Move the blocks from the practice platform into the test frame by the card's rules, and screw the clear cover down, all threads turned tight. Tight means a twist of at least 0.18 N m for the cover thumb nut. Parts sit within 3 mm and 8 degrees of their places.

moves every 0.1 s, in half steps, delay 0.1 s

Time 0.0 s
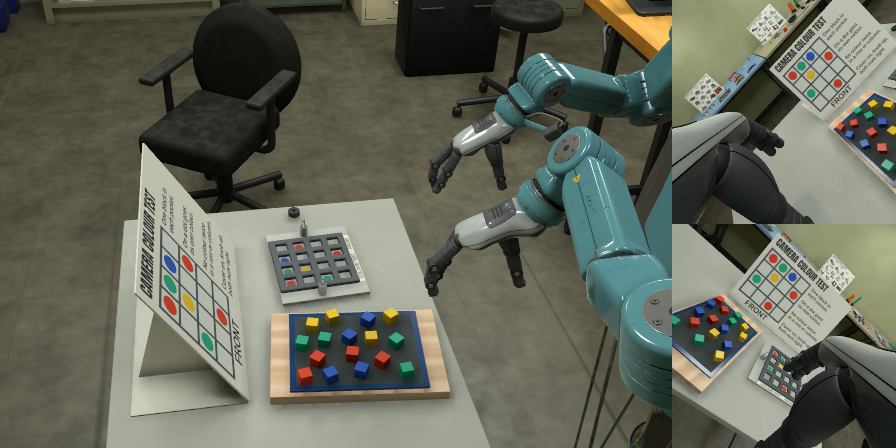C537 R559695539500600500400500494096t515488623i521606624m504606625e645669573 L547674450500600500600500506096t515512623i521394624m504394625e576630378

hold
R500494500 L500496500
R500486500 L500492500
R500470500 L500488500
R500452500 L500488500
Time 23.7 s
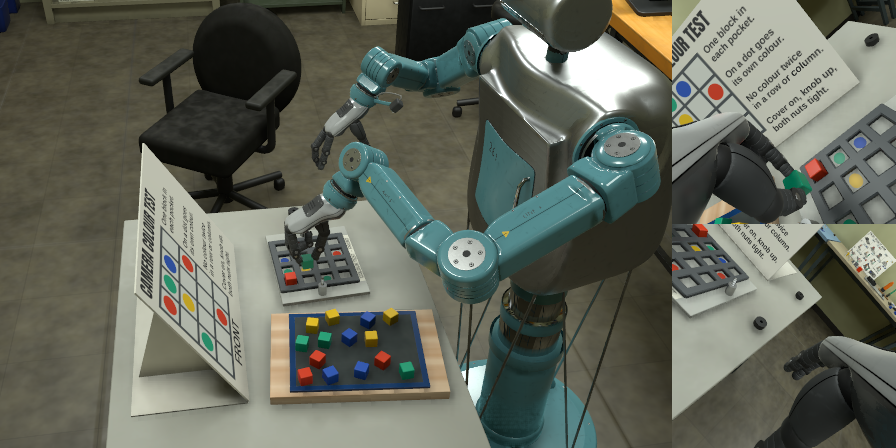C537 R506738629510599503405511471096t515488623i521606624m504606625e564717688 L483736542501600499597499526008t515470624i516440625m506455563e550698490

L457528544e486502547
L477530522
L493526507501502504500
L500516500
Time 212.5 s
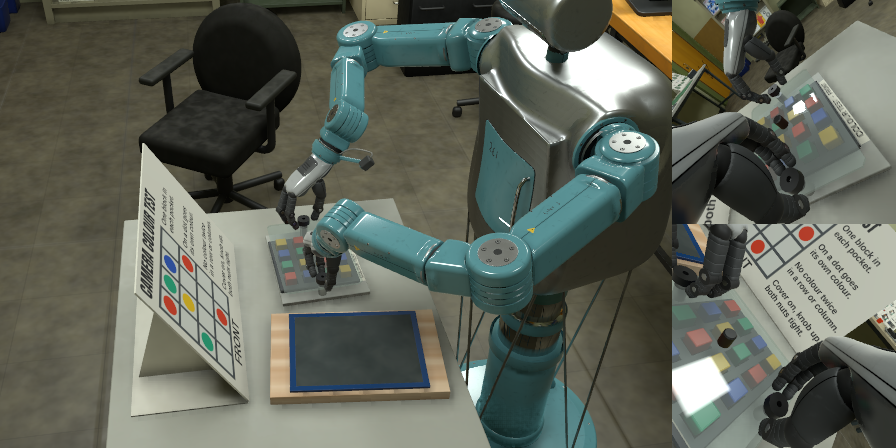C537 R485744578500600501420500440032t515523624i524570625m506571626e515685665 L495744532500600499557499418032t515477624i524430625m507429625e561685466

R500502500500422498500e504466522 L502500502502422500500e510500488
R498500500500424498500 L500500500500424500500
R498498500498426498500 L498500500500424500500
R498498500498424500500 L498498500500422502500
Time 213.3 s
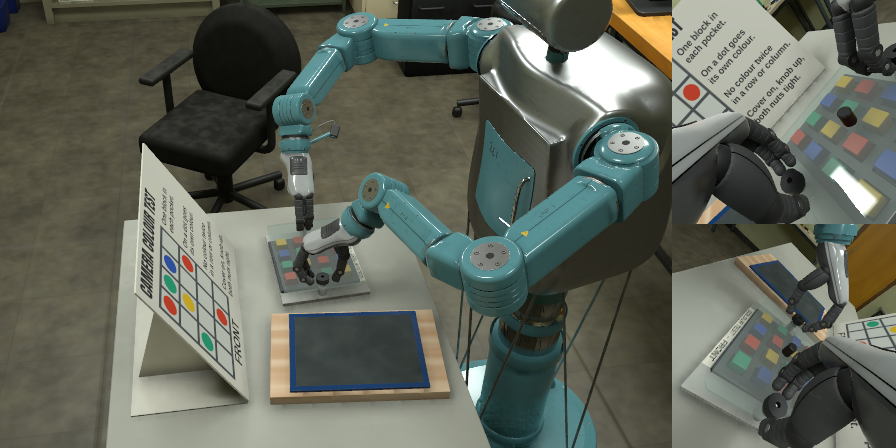C537 R485744579500600501523501403032t515523624i524570625m506571626e513684661 L495744532500600500598500520032t515477624i524430625m507429625e557691474

R500500500500392500500 L500502500498394500500
R502500498500402498500 L500500500498404498500
R502498498500428498500 L502500502500430498500e477510565
R502500500502458500500 L502500500500456498500
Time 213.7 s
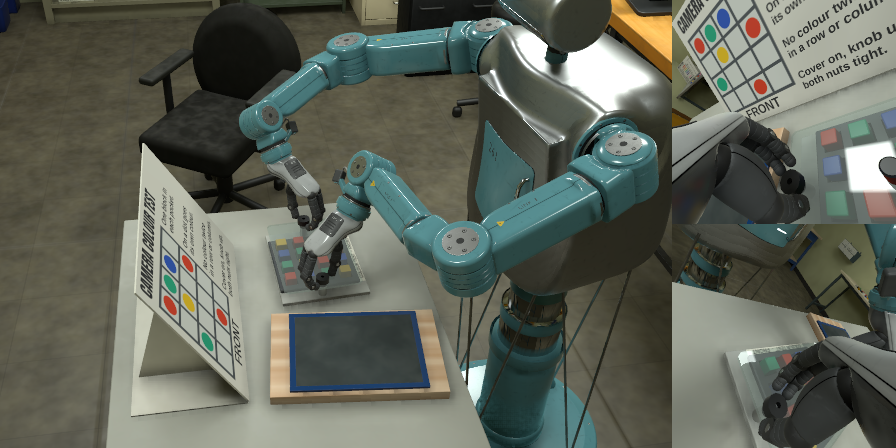C537 R485744578501600499579499438032t515523624i524570625m506571626e508686643 L495744533500600501565500576032t515477624i524430625m507429625e550695489

R500500502502482502500 L502502500498480498500e491494518
R498502502502494502500
R498500500
L500498500
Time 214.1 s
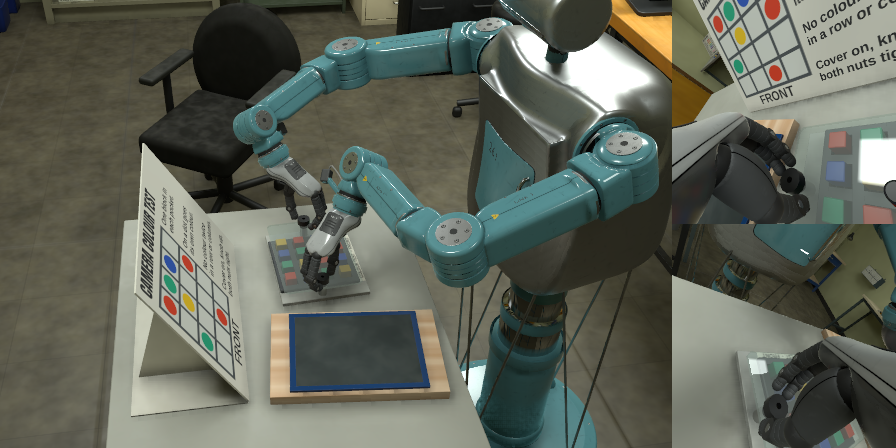C537 R485744578500600500584500445032t515523624i524570625m506571626e507686641 L495744533500600500557500582032t515477624i524430625m507429625e548694491

hold
Rt500502500i500499500m500497499 Lt500498500i500501500m500502500
Rt500505500i500495500m500494499 Lt500495500i500504500m500506500
Li500504500
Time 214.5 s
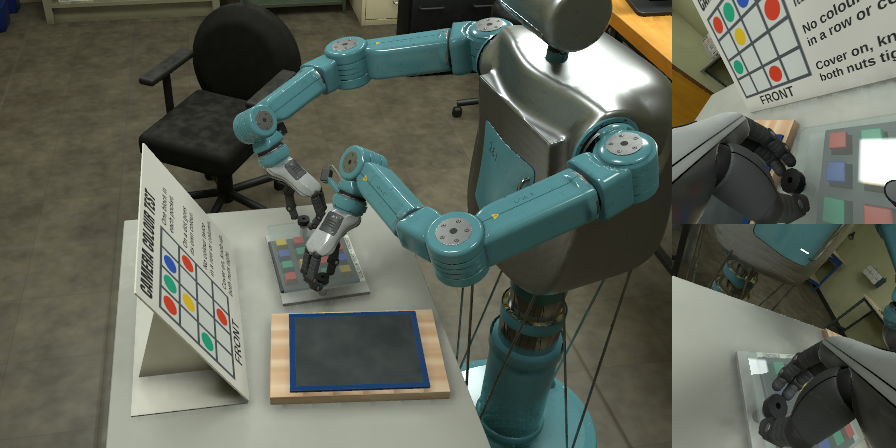C537 R485744578500600500584500445028t515525624i524569625m506568625e507686641 L495744533500600500558500582028t515475624i524431625m507432626e548694491

Rt500504500i500495500m500495500 Lt500496500i500504500m500506500
Rt500499500i500495500m500496500 Lt500496500i500504500m500506500
Ri500495500m500496500 Lt500496500i500504500m500501500
Ri500495500m500501500 Lt500501500i500505500
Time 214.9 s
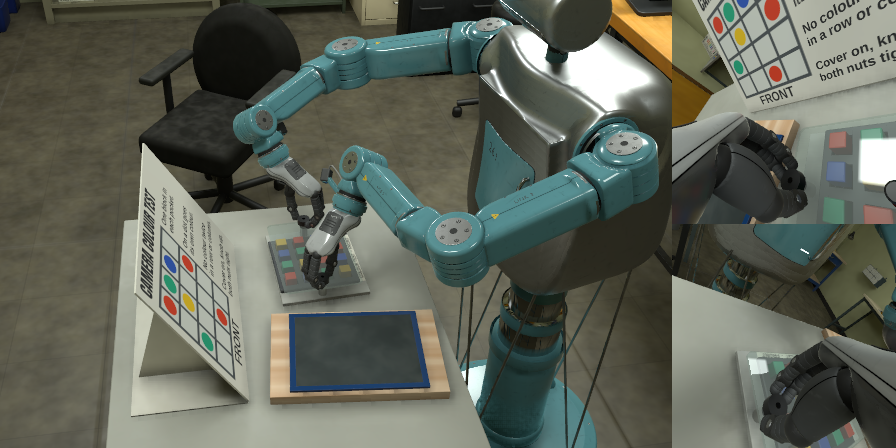C537 R485744578500600500584500445021t515526624i524562626m506563625e507686641 L495744532500600500558500582020t515472625i524436625m507436626e548694491

Rt500501500i500499500m500499500 Lt500498500i499500500m500503499
Rt501506499i499498499m500497499 Lt500492498i499502499m499507498
Rt501511497i499496498m500495498 Lt501488497i499504499m499508498
Rt501509498 Li499504499
Rt501509498i499495498 Li499505498m500507497
R500500500500502500500t500509498m499495498 Lt500489497
R500500500500518500500 L500500500500518500500
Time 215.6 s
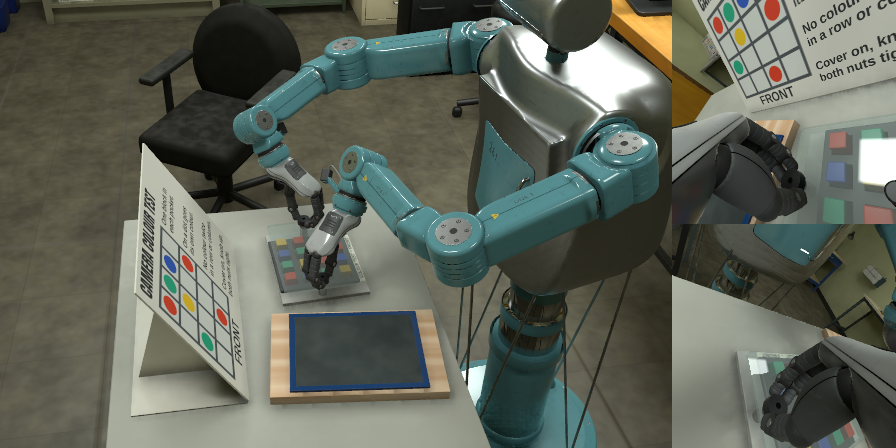C537 R485744578500600501583500445018t515528624i524561625m506562625e507686641 L495744532500600500558500582018t515470624i523437625m506437626e548694491

R500500500500542500500 L500500500500542500500t500488497m500507497
R500500500500570500500 L500500500502570500500m500508497
R500500500500592502500t501511497i499495499m500494498e523494587 L500500500502592500500e531476422
R498500500500600502500t501512497i499494499 L500500500500600502500t500487496i500505499
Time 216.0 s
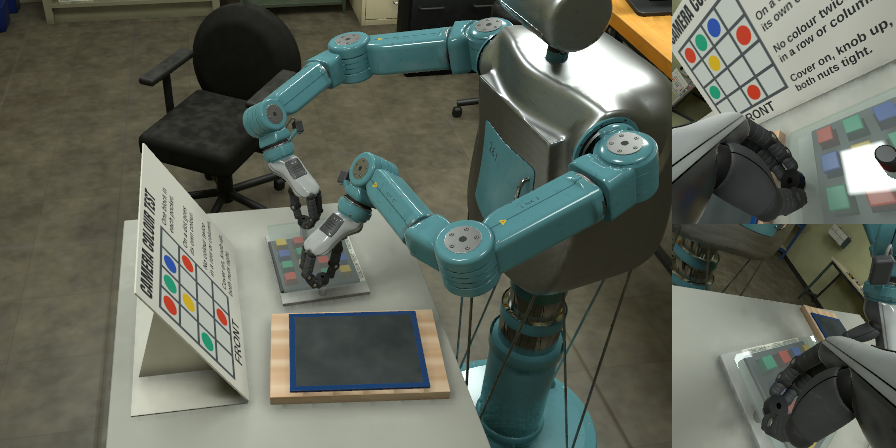C537 R485744578500600501550501413018t514529624i523561625m506562625e510686654 L495744532501600500589500546018t515470624i523437625m507437626e553691480

R498500500498600500500t502513497 L500500500500598500500t500486496i500506499m499509497
R498500502498594500500 L500500500502592500500t500485496e536476441
R498502502498584500500i499494498 L500500500502586500500
R500502502500580500500 L500502500502580500500
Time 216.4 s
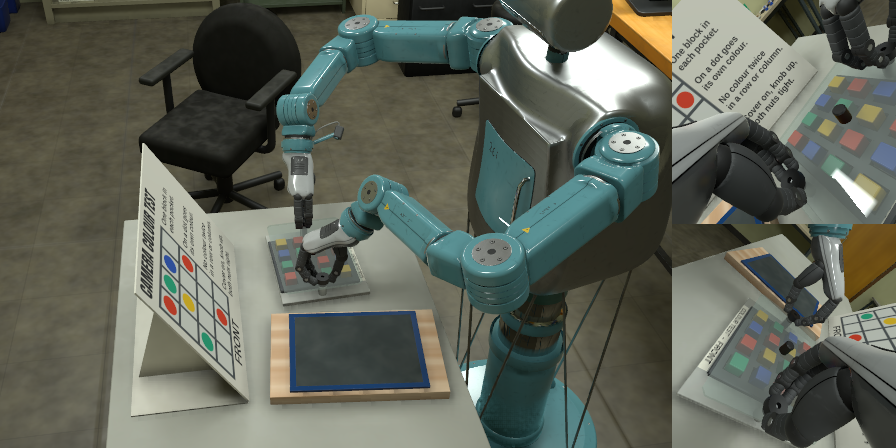C537 R485744578500600501484501401018t515529624i524561625m506563625e515682666 L495744532500600499598500480017t516470624i524437625m506437626e560686467

R500502502500578500500 L500502502502578500500e509468480
R500502502500576500500 L502502502500576500500
R500502502500576500500t501512497m500492497 L500502500500576500500
R500500502500578500500 L500502500500576498500
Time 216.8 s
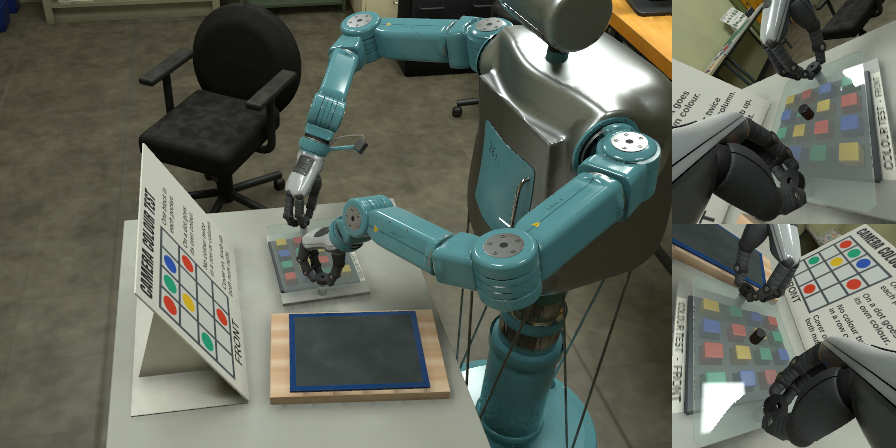C537 R485744578500600500434500425017t515530624i524561625m506563625e516684667 L495744532500600499572500431017t515470624i524438625m506437626e561681465

R500500502500578500500 L500502500500576500500
R500502502500582500500 L500500500500580500500e483544533
R500502502502592500500 L500500500500592500500
R500502502502602500500 L500502500500604500500
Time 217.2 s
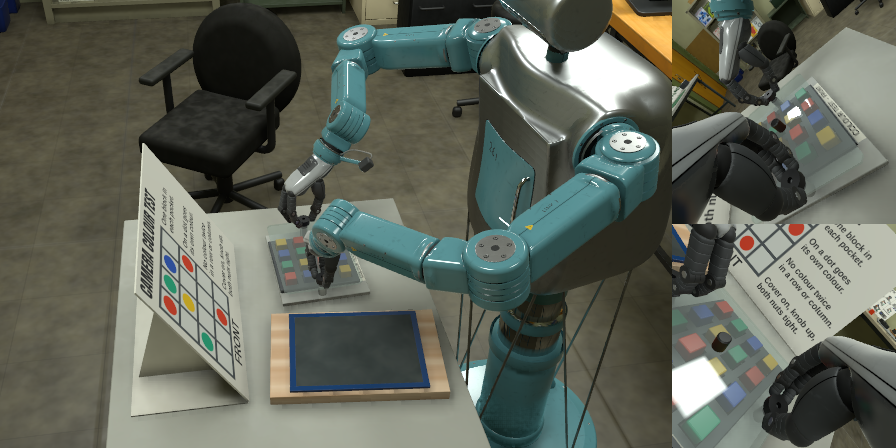C537 R485744578500600499403500475018t514530624i524561625m507563625e513690658 L495744532500600499521499402017t516470624i524438625m506437626e557687472

R500502502502608500500 L500502502500608500500
R502500502502598500500e484526407 L500502502500598500500
R502500502504572499500e486502431 L500502502500572500500
R502500502504544499500e488490455 L502500502498544500500
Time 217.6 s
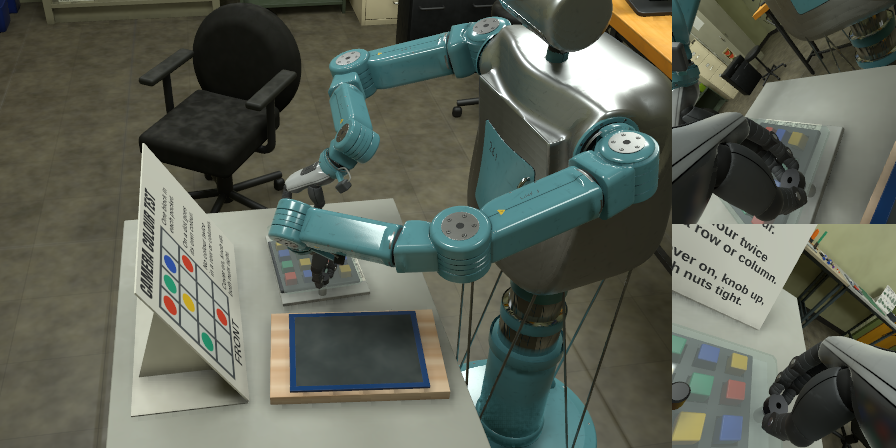C537 R484744578500600499409500541018t514529624i524561625m507563625e510695642 L495744532500600501456501410017t516470625i524438625m506438626e547687491

hold
R502500502502506500500
hold
hold
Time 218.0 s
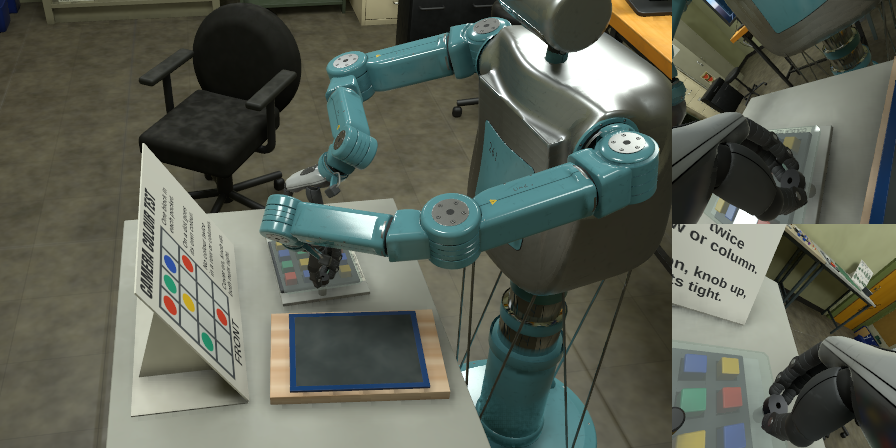C537 R484744578499600499413500549018t514529624i524561625m507563625e509694639 L495744532500600500449500414017t516470625i524438625m506438626e545687494

Rt501507498i499496499m499495498 Lt499491498i499503499m500505498
Rt500501500i500499500m500499500 Lt500498500i500501500m500501500
Rt500499500i500501500m500501500 Lt500501500i500499500m500499500
Rt500499500i500501500m500502500 Lt500501500i500498500m500498500
Rt500498500i500502500m500502500 Lt500501500i500497500m500498500
Rt500498500i500502500m500502500 Lt500502500i500497500m500497500
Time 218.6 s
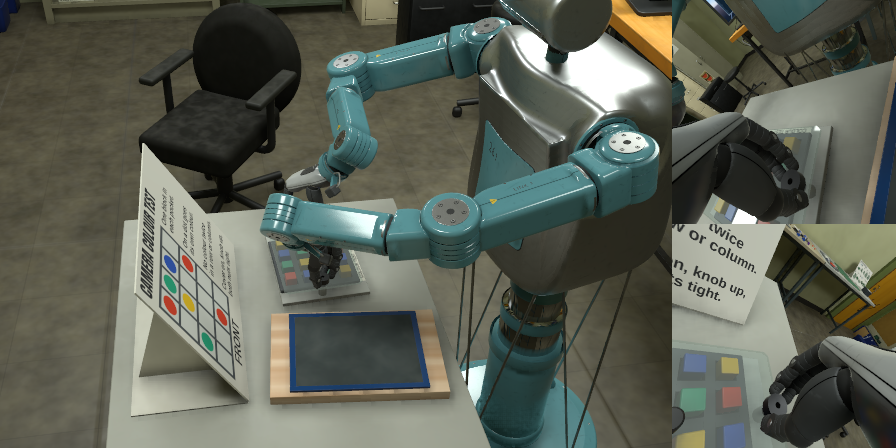C537 R485744578500600500413500549022t515527624i524563626m506565626e509694639 L495744533500600500449500414022t516473625i524436625m506436626e545687494

Rt500495500i500508500m500506500 Lt500506499i500494500m500493499
Rt500497500
Ri500504500 Lt500502499
hold
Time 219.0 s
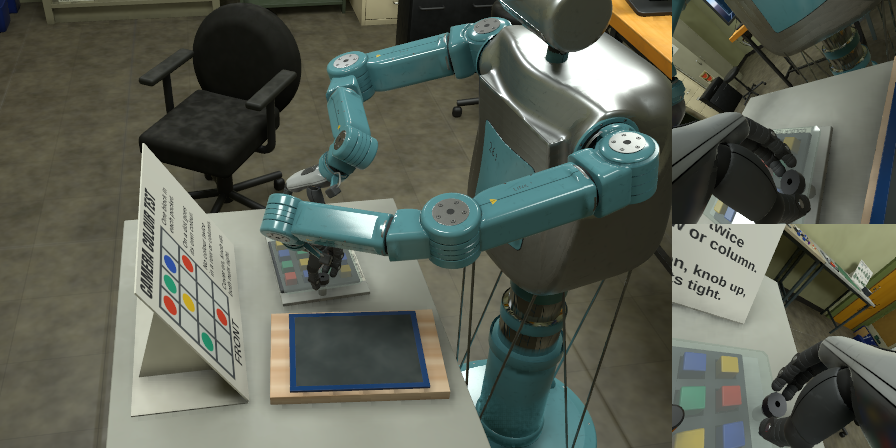C537 R485744578500600500413500549032t515524624i524571626m507571626e509694639 L495744533500600500449500414033t516478624i524430625m506429625e545687494

R500500500500490500500 L500500500500492500500
R500500500500470500500 L500500500500472500500
R500500500500444500500 L500500498500444500500
R500500500500418498500e509472574 L500500498500418500500m500501500
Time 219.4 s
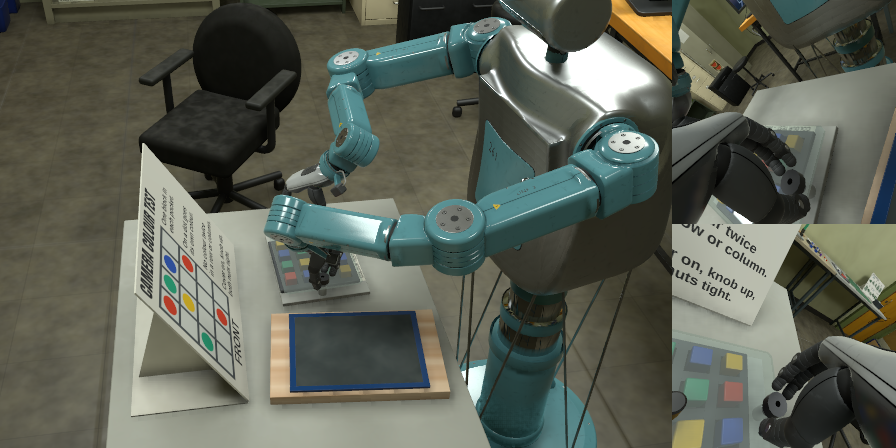C537 R485744578500600500404500529032t515523624i524570626m507571626e510692644 L495744533500600499468499405033t516477624i524430625m506429625e549688486

R500500500500404498500 L500500500500402500500
R500498500498400500500 L500500500502400500500e552494416
R500500500498402500500 L500500500502404502500
R500500500498410500500 L500500500502410502500
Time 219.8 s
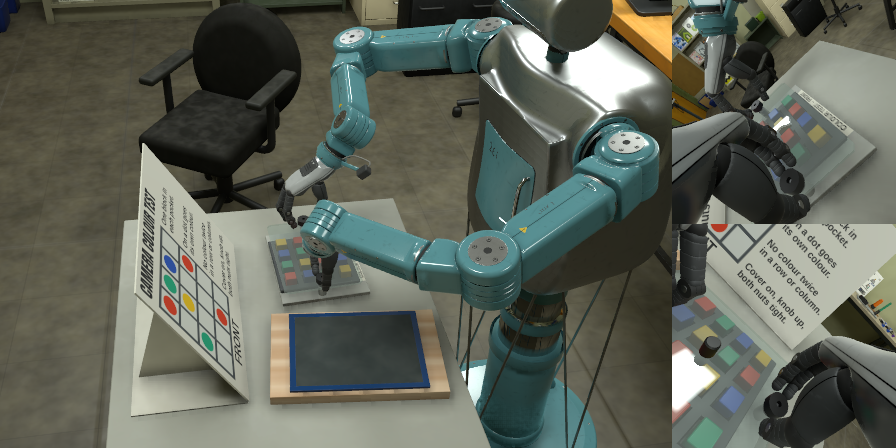C537 R485744578500600501408500460032t515523624i524570626m506571626e514686661 L495744532500600499537499407032t516477624i524430625m506430625e559687469

R498500500498418498500e516470544 L502500502502418500500
R498500502500422498500e507460527 L502500502502422500500e513496483
R498498500500424498500 L500500500502422500500
R498500500498424498500 L500500500500422500500
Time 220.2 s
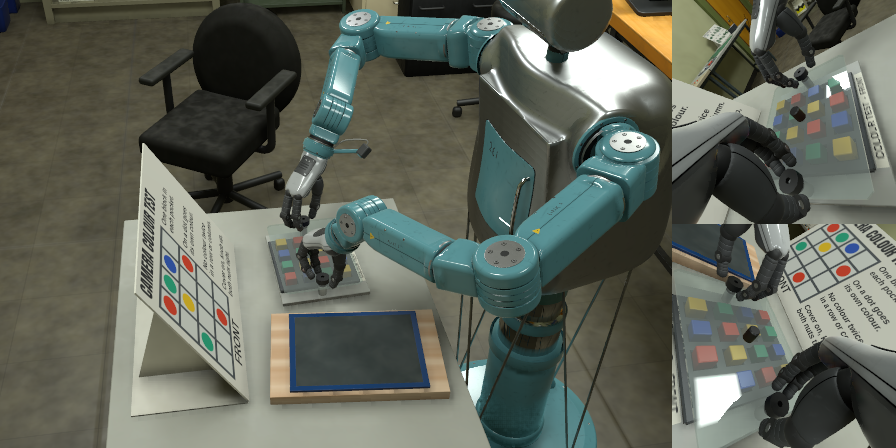C537 R485744578501600501446501416032t515523624i524570626m506571626e515680667 L495744533501600500582499443032t516477624i524430625m506430625e562686465

R498500500498426500500 L498498500500424502500
R498498500500426500500 L498498500500426502500
R498498498500426500500 L498500500500426500500
R500500498500416500500e487540462 L498502500500416500500
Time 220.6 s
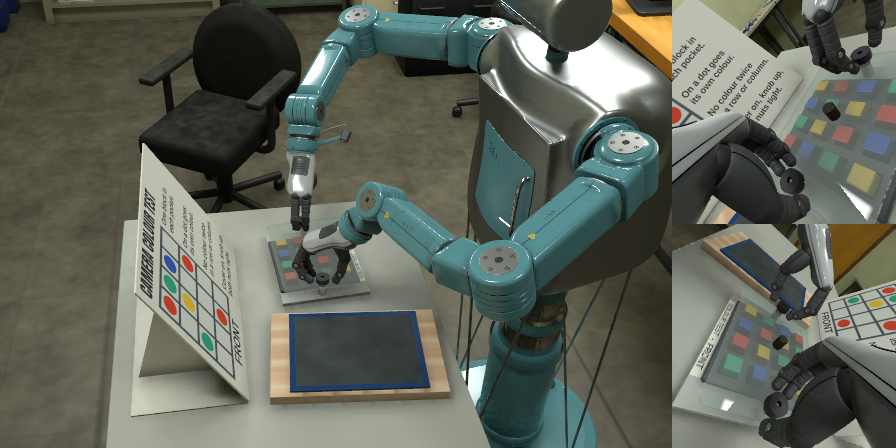C537 R484744578500600501497501400032t515523624i524570626m506571626e514679664 L495744532500600500600500494032t516477624i524430625m506430625e560691469

R502502500500404500500 L498500500500404500500e460520564
R502502500500396498500 L500500500500396500500
R500498498500394500500 L500500500498394498500
R502498500500412500500 L500502500498412498500e469516580
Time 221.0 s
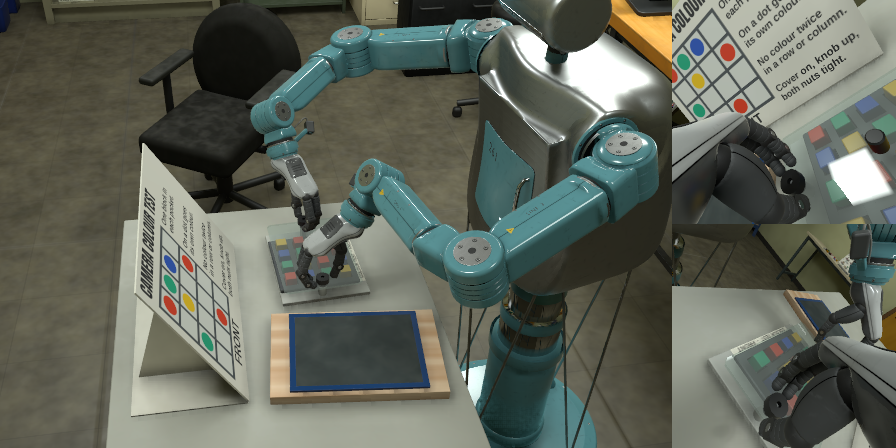C537 R485744578500600500564500423032t515523624i524570626m506571626e509686649 L495744532500600501579500562032t516477624i524430625m506430625e552696484

R500498500500440500500 L502502502498440498500e479500554
R500500500500468500500 L502500502498468500500
R500500500502486502500
hold
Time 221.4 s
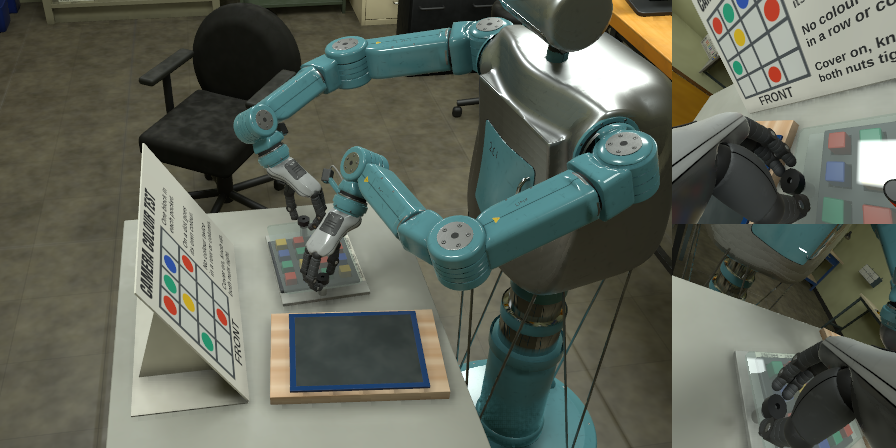C537 R485744578500600500584500445032t515523624i524570626m506571626e507686641 L495744532499600500558500582032t516477624i524430625m506430625e549696492

L500500500
Rt501502500i500498500m500498500 Li499501500m500501500
Rt501506500i500494500m500494500 Lt499496500i500505500m500505500
Ri500494500 Li500505500
Rt500505500i500493500m500494500 Li500505500m500505500
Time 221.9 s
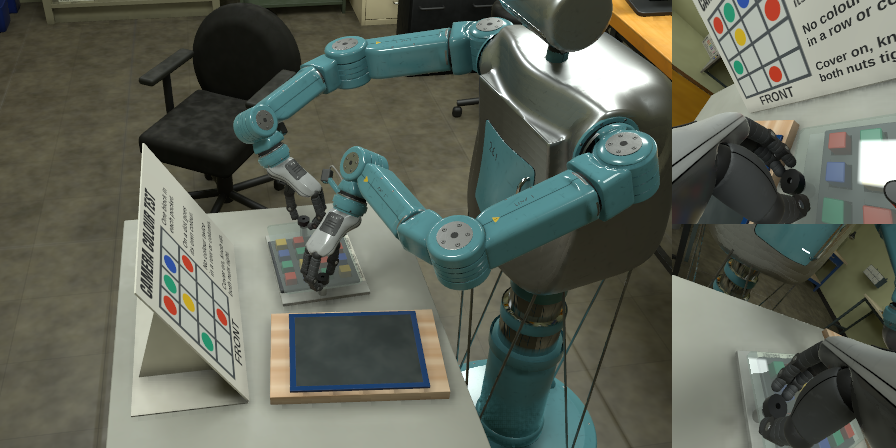C537 R485744578500600500584500446025t515527624i524567626m506567626e507686641 L495744533500600500558500582027t515475624i524433625m506433625e549696492

Rt500499500i500493500m500494500 Lt500497500i500505500m500505500
Ri500493500m500494500 Lt500497500i500505500m500505500
Rt500503499i499498499m500498499 Li500503500m500502500
Rt500510498i499497498m500497498 Li499502499m500502499
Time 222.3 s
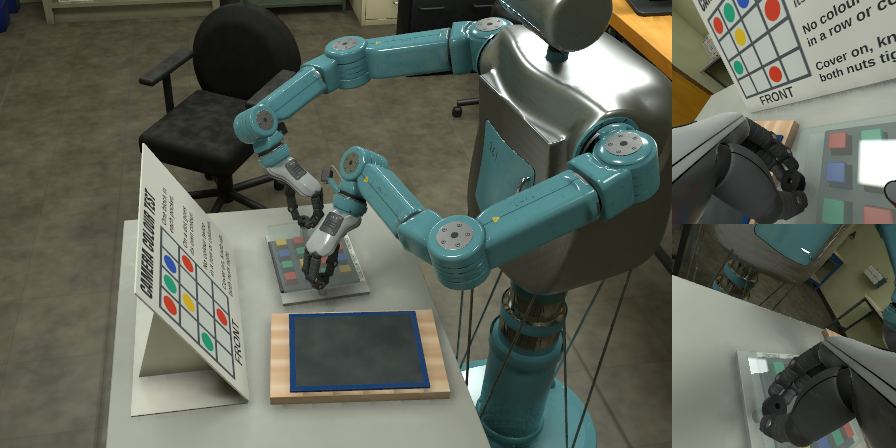C537 R485743578500600500584500446020t515526625i525560626m507562626e507686641 L495744532499600500558500582020t515473624i524438626m506437626e549696492

R498502500t501516496i499495498m499495497 Lt501492498i499504498m500504498
Rt501516496i499493498m499493497 Lt501487497i499507498m500506497
Ri498492498 Lt501487496i499507498m500506497
Rm500492497 Lt501487496i499508498m500507497
R500500500500502500500
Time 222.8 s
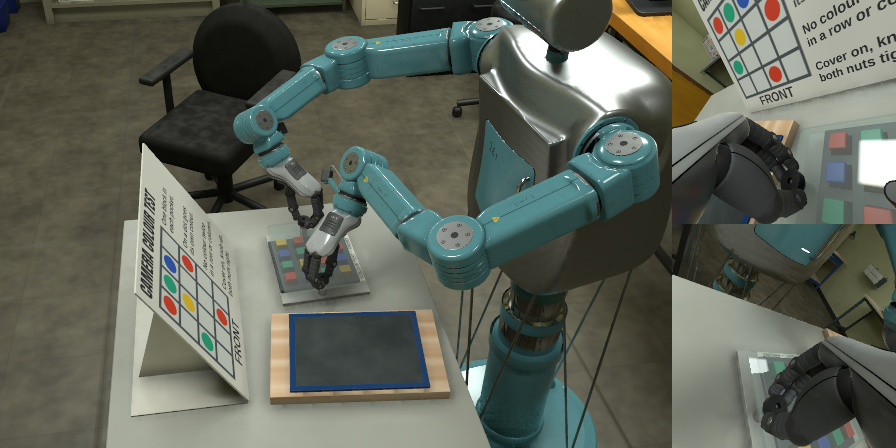C537 R485744578500600500584500445017t515529624i524561626m506562626e507686641 L495744532500600500558500582018t515471624i524438625m506438625e549696492

R500500500500518500500i499492497 L500500500500516500500t501490498i499506498m500506498
R500500500500540500500 L500500500500540500500t500492498
R498502500500566500500e514498567 L500500500502568500500e518480440
R498502500500590500500 L500500500502590498500m500505498
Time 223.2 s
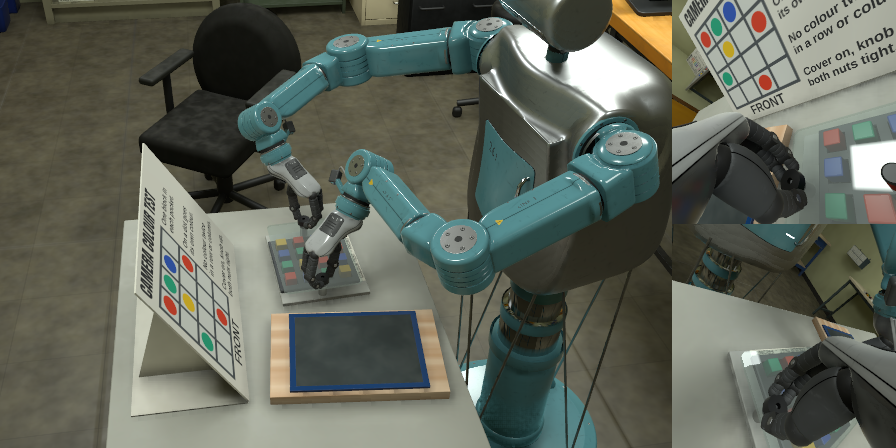C537 R485744578500600501566501425017t515529624i524560625m506562626e509686649 L495744532500600500578500563018t515472624i524439625m507438625e551694485

R498500500500600500500 L500500500500600500500t501490498i499505499
R498502500498600500500 L500500500500598500500t501489497i499506498m499506498e540476428
R498502502498594500500 L500500500502592500500t501487497i498507498m499507498
R498502502498586500500 L500500500502586500500i498508498
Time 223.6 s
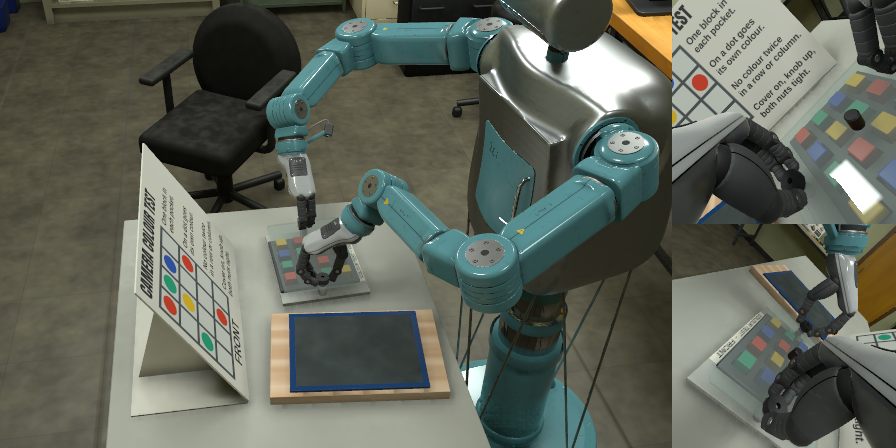C537 R485744578500600501501501400017t515529624i524560625m507562626e514683664 L495744532500600500600500497018t516471624i524438625m506438625e559689470

R500502502500580500500 L502500500502582500500m500507497
R500502502500578500500 L502502500500578500500e510464476
R500502502500578500500 L502502500500576498500
R500502502500576500500 L500502498500574498500
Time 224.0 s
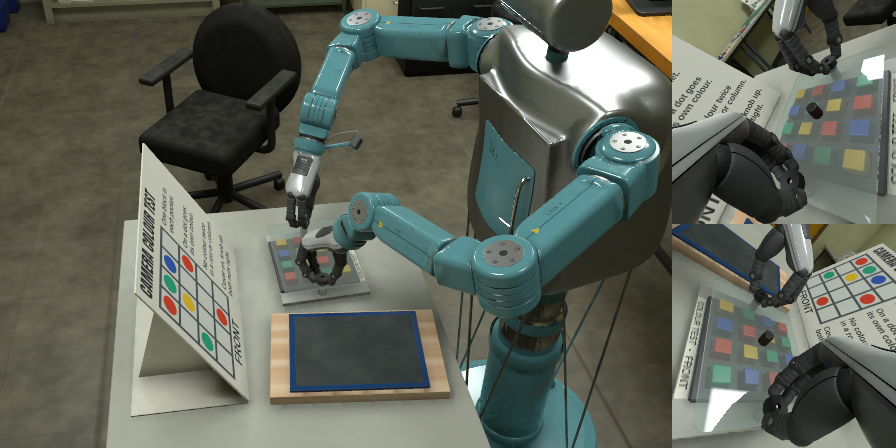C537 R485744578500600500446501416017t515530624i524560625m507563626e516682668 L495744532500600499582500443018t516471624i524438626m506438625e561683465

R500502502500576500500 L500502498502574498500
R500502502500578500500 L500502498502576500500
R500502502500582500500 L500502500500580500500
R500502502502592500500 L500502500500590500500
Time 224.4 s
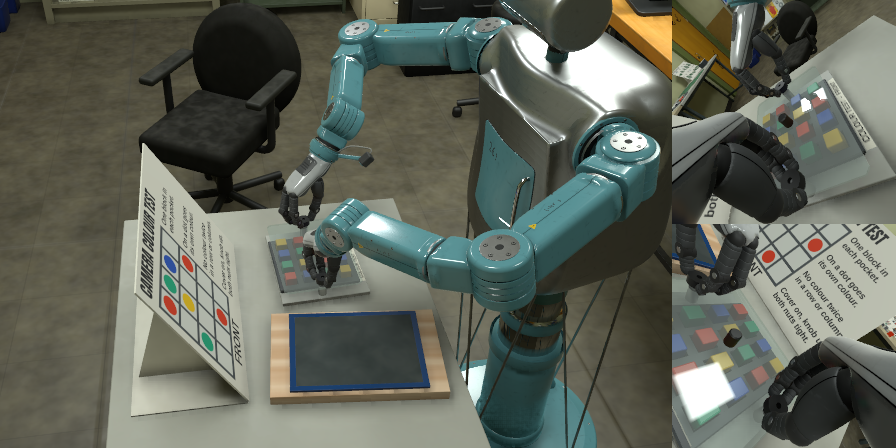C537 R485744578500600499409500458017t515530624i524560625m507563626e514688662 L495744532500600500539500408018t516471624i524438626m506438625e559685468

R500502502502602500500e475528417 L500502500500600498500
R500502502502606500500 L500502500500606500500t499487496
R502502502502600500500 L500502500500600500500
R502500502504576499500e492518428 L500500500500574500500
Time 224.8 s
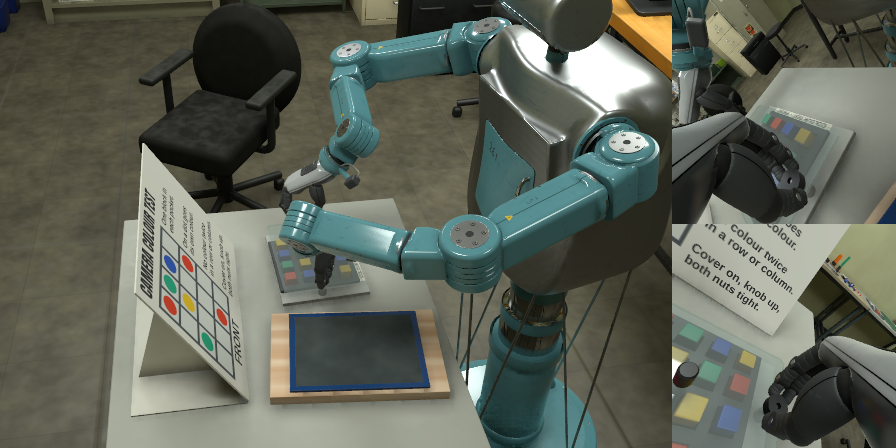C537 R484744578500600498404500529017t515530624i524560625m507563626e510694645 L495744533500600501468501405018t515471624i524438626m506438625e548687486

R502500502504546499500e492500455 L500500500498546500500
R502500502502522500500 L500500500498522500500
hold
hold
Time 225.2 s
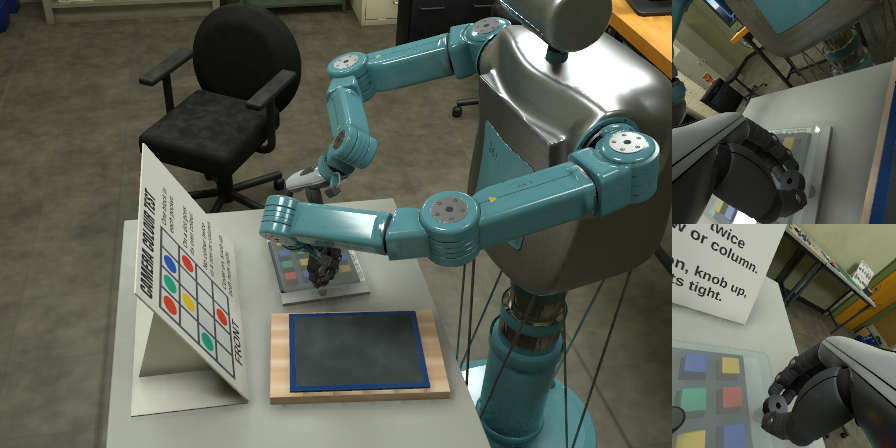C537 R484744578500600499413500549017t515530624i524560625m507563626e509694639 L495744533501600501448501414018t515471624i524439626m506438625e545686495

Rt502513496i498493498m499492497 Lt500488497i499507498m500506498
Rt501506499i499497499m500497499 Lt500495499i500503499m500503499
Rt500499500i501500500m501500500 Lt500501500i500499500m500499500
Ri500501500m500501500 Lt500501500
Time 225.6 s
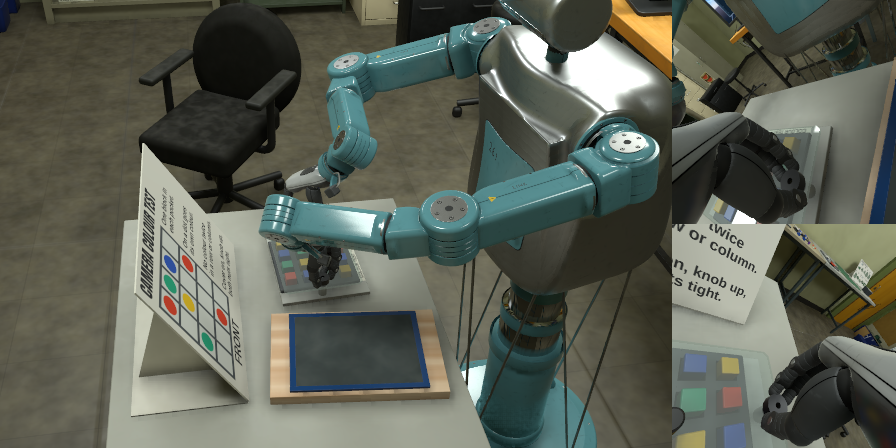C537 R484744578500600499413500549019t515528625i525562626m507564626e509694639 L495744533501600500448500414020t515473624i524437626m506437626e545686495

Rt499498500i500501500m500502500 Lt500501500i499498500m500498500
Rt499498500i499502500m500502500 Lt500502500i500498500m500498500
Rt500496500i500503500m500504500 Lt500504500i500496500m500496500
Rt500495499i500509499m500506499 Lt500505500i500493500m500494500
Rt500497500i499508499m500504499 Lt500503500
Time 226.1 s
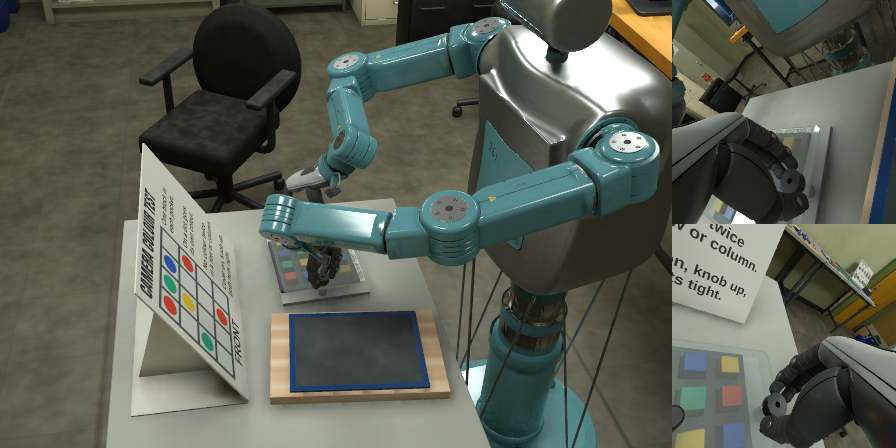C537 R485744578500600500413500549028t515524624i525567626m507569626e510694639 L495744533500600500448500414029t515477624i524433626m506433625e545686495

Ri499504500 Lt500501500
Lt500499500
R500500500500482500500 L500500500500484500500
R500500500500460500500 L500500500500460500500
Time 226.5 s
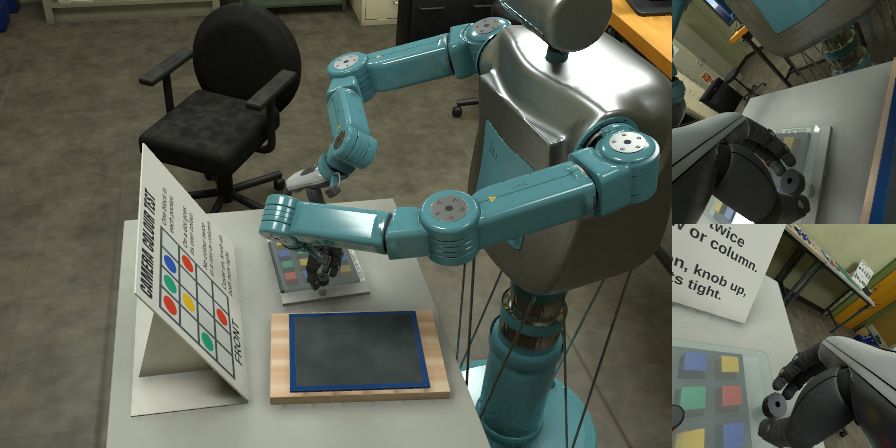C537 R485744578500600500411500545033t515523625i524571626m507570625e510694640 L495744533501600500452500412032t515477624i524429626m506430626e546687493

R500500498500432500500e504476558 L500500498500432502500
R500500500500410500500 L500500498500410502500e551504398
R500500502500400500500 L502500500500400500500
R502500502500400498500 L502498502502400500500
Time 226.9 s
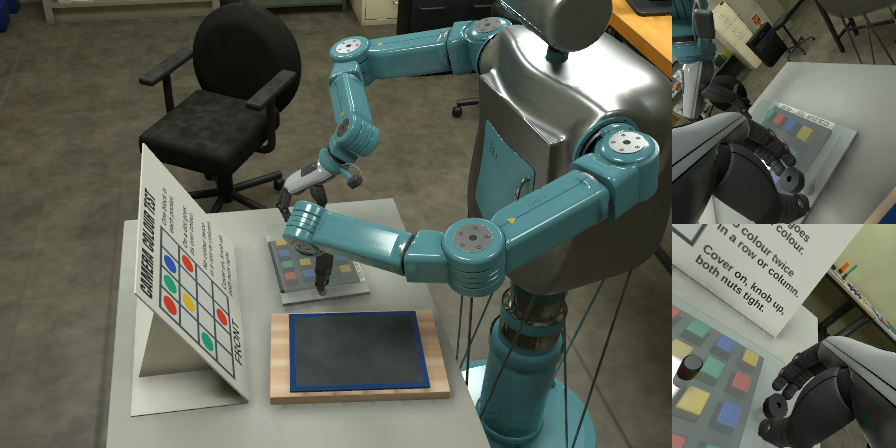C537 R484744578500600501401500487033t515523625i524571626m507570625e512689655 L495744532500600498509498400032t515477624i524429626m506430626e555687474

R502500500498406498500 L500498502502406500500
R500500500498416500500e519474553 L500500500502416502500
R498500500498422500500 L500500500502422502500
R498500500500424498500e504462522 L502500502502424500500
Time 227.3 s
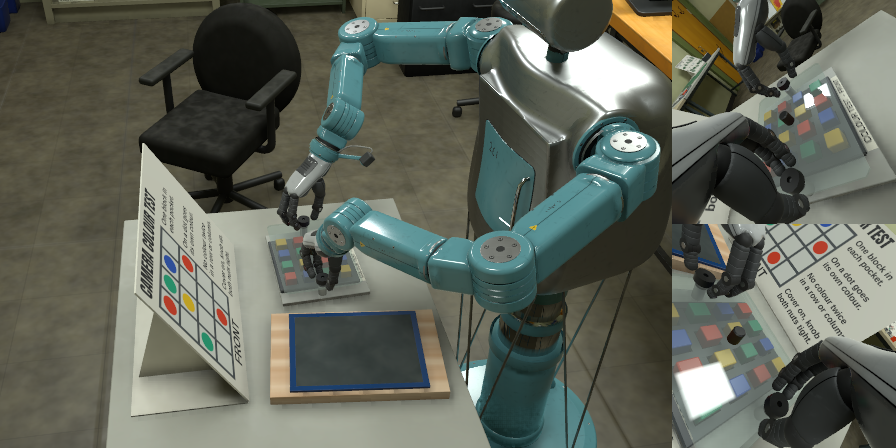C537 R485744578500600501428500431033t515523625i524571626m507570625e516684666 L495744532500600499567499425032t515477624i524429626m506430626e561683465

R498500500500424498500 L500500502502424500500
R498498500498426498500 L498500500500424500500
R498498500498426498500 L498498500500424500500
R498498500500426500500 L498498500500424502500
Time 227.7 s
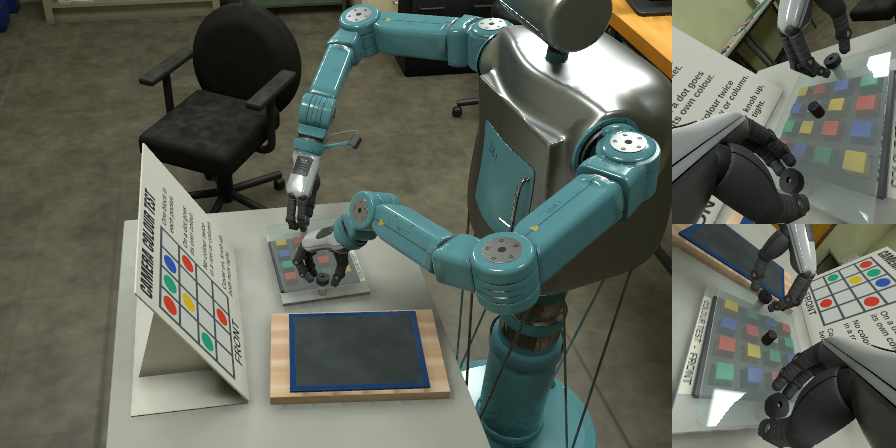C537 R485744579501600501474501403033t515523625i524571626m507570625e515679667 L495744532501600500596499471032t515477624i524429626m506430626e560685466

R498500498500424500500 L498500500500424502500
R500500498500414500500 L500502500500416500500
R502500500498404500500 L500500500500404498500
R502500500498398500500 L500500500500398498500e457520581
